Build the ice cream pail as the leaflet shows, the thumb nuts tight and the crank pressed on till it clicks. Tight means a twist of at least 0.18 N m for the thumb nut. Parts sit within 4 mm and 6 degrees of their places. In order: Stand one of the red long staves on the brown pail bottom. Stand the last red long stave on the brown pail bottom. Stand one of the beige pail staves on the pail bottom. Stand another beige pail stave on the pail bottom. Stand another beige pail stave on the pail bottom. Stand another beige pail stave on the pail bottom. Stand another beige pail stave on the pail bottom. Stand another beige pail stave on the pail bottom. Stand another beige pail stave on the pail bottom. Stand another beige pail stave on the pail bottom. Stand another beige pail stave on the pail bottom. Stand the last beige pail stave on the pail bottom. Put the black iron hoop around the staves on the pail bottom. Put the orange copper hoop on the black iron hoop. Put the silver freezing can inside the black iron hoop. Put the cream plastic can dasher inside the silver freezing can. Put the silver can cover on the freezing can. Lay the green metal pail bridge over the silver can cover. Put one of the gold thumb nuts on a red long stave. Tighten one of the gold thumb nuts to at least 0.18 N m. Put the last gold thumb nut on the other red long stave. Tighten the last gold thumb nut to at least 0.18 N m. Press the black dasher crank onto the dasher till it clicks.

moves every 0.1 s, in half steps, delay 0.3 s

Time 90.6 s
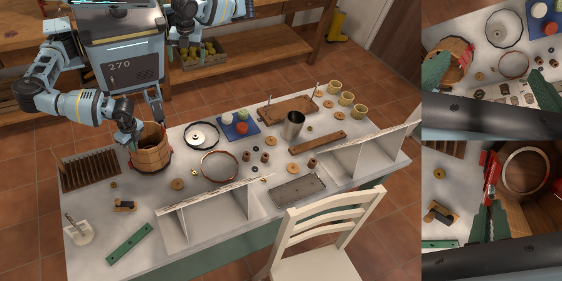C552 R430737424499600499554501584006e354671429 L482672482500600500599500488110e537642531

R500500500500500500518
hold
hold
hold
hold
R500482500
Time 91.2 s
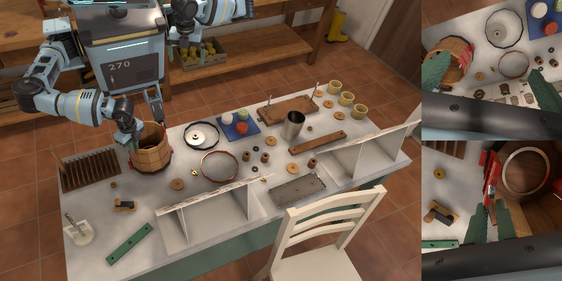C552 R430737424499600499554501584021e354671429 L482672482500600499599500488110e537642531

R500456500
R495428498500502500500
R485414500502504499500
R449438498500510500500e446466506
R406478500500518500500e410482509
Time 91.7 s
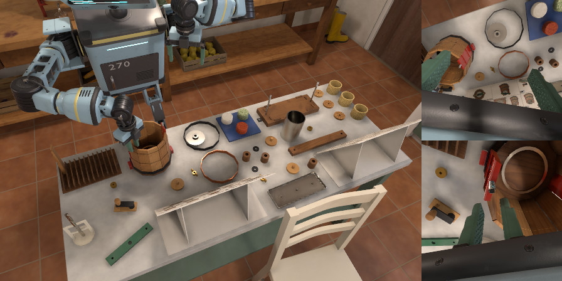C552 R430733424500600499554501584024e354669430 L482672482500600500599500488110e537642531

R384504499500522500500e390500513
R381508498500522500500e389508520
R384512499503522501500e390510529
R384514500503524501500
R385518498501524502500
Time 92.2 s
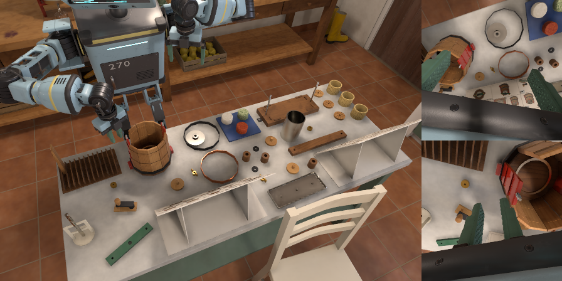C552 R412721423500600499564501577024e336663432 L482672482500600499599500488110e537642531

R386518493500522500500
R386514493500522500500
R385514496501522502500
R387514497501522502500
R394514496500522500500
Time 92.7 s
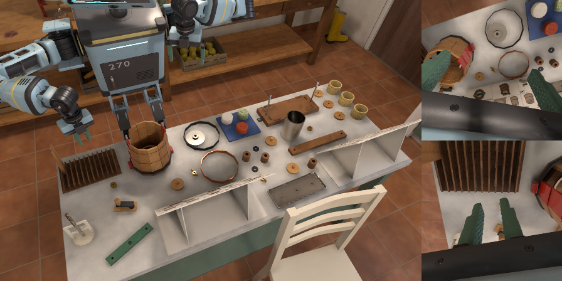C552 R384724423500600500577500563024e307668443 L483672482500600499599500488110e537642531

R413512497500518500500
R440508498501512502500
R469504498499508503500
hold
R500502500500500500500
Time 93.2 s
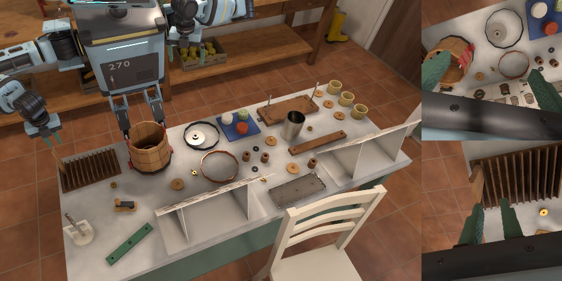C552 R353728422501600500589499545024e286674461 L482672482500600499599500488110e537642531

hold
hold
R497512499
R496526500
R496536500
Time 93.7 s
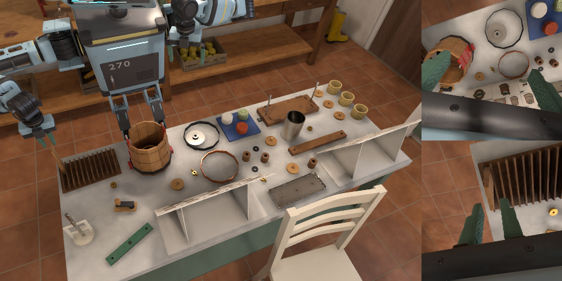C552 R349729422500600500591500542024e284675463 L483672482500600499599500488110e537642531

R498536501
R498528501
R498520501500500500476
R498512501
hold
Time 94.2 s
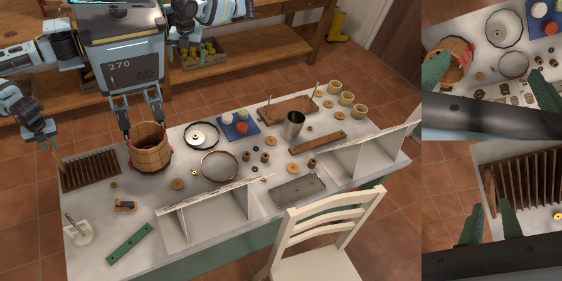C552 R348736422500600500591500542024e283676464 L482672482500600500599500488110e537642531

hold
R502498499
R499478498
R499450498
R511426504500502500500e504480494
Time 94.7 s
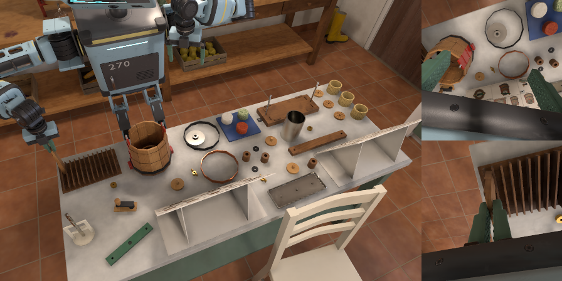C552 R348738422500600500591500542006e283677464 L482672482500600499599500488110e537642531

R529414511500506500500e514472483
R561438519500512500500
R592474530501520502500
R609496535501524502500
R615500537500524500500e575474432
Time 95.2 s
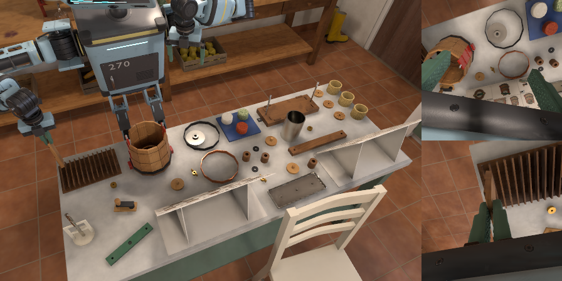C552 R350724423500600500592500540006e284673463 L482672482500600500599500488110e537642531

R615500537501524497500e584468437
R612498536501524497500
R614498531499524498500
R617502527500526500500
R614500526500524500500e613480459
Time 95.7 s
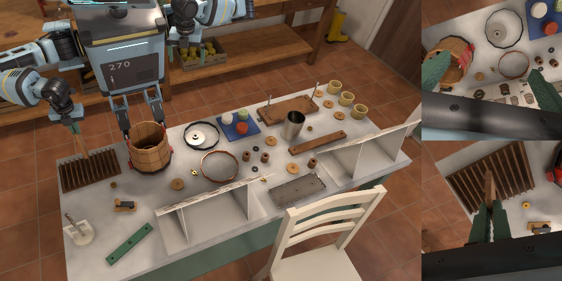C552 R378721432499600500598501521006e303666445 L483672482500600500599500488110e537642531

R608504527499522498500e607482470
R589516518499516498500
R564532507
R539540498
R516544497
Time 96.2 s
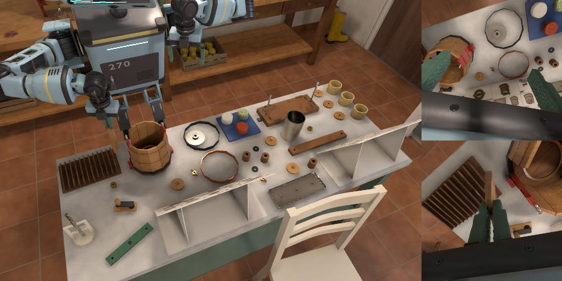C552 R409721439499600500600501498006e333661433 L483672482500600500599500488110e537642531

R504528500
R500510500
hold
hold
R505504502
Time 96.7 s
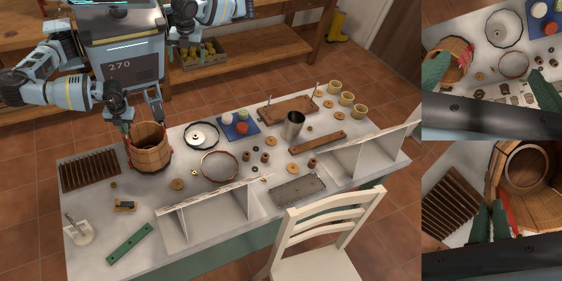C552 R419730440499600500600501495006e343665430 L482672482500600500599500488110e537642531

R511510506
R509514505
R503516503
R501518502502500499500
R503520501
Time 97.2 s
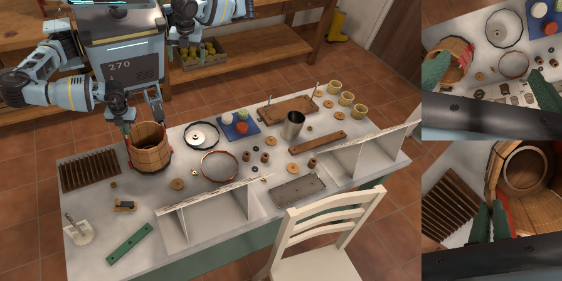C552 R420732441499600500600501495006e344666430 L482672482500600500599500488110e537642531

R500522500
R501522502
hold
hold
hold
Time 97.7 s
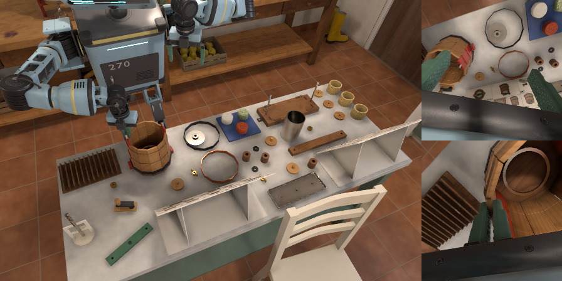C552 R421737441500600501600500495006e345669430 L482672482500600500599500488110e537642531

R500500500500500500500
hold
hold
hold
R500500500500500500518
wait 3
L500502500500498500460
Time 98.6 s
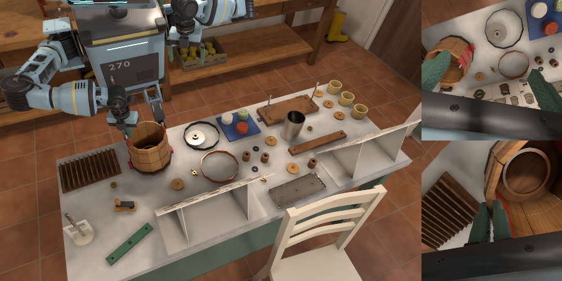C552 R421738441500600500600500495009e346669430 L482672482500600500599500488110e537642531

R498482501 L506514499500484500460
R496458502 L514532498500466500460
R482434495 L524554494500442500460
R463420486 L532572488500420500460e517522519
R440422474 L536582487500408500460e519524522
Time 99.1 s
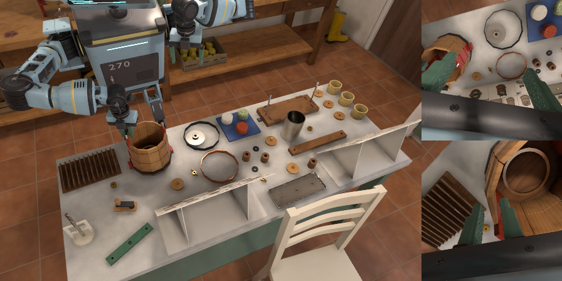C552 R420735441500600500600500495024e345669430 L483674482500600500600500496088e537643532

R423432468 L537586490500404500466e520526526
R417438464 L539590494500402500500
R419438465 L539590494500400500500
R435446472 L539592489500400500500
R455460478e461486520 L537594486498402501500e512532508
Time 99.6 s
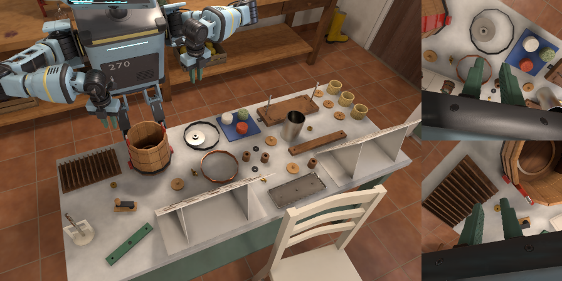C552 R406715436500600500600500495024e331661433 L492695479500600500573500568018e542649537

R477478486 L538594483498402501500e510530509
L539588485499402498500e507530501
L540590487500400500500e506532499
L538588488498400501500
R500500500 L539590489500402500500
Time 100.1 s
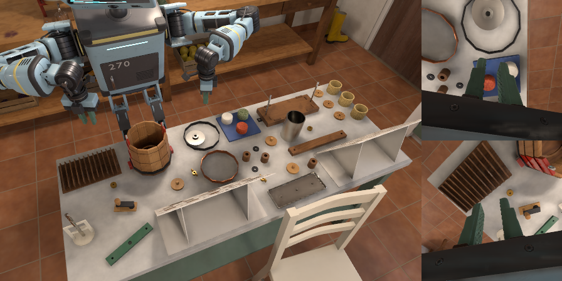C552 R393705430500600500600500495024e317658439 L503720476500600500490500599018e546658540

L536590488499402498500
L535588489499406498500
L534584492500412500500e500530491
L525572493500434500500e500522491
L515556495499462498500
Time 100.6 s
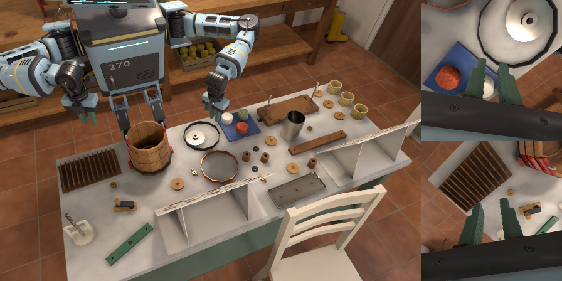C552 R393705430500600500600500495024e317658439 L513744473500600500414500552018e547668539

L506534499499484498500
hold
hold
hold
L503526503498500501500
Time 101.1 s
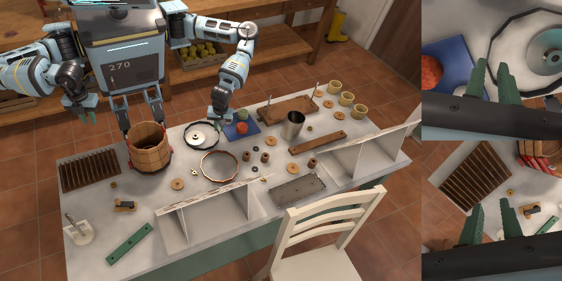C552 R393705430500600500600500495024e317658439 L518759472500600501401500512018e547675536

L507552506498498501500
L508564508
L506558504500498500500
L503546503
L501528502500500500482
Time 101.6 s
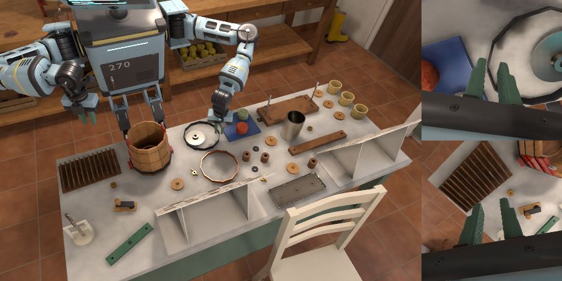C552 R393705430500600500600500495024e317658439 L519766473500600500401500511018e547677536

L500512500
hold
hold
L500496500
L500472500e501482506
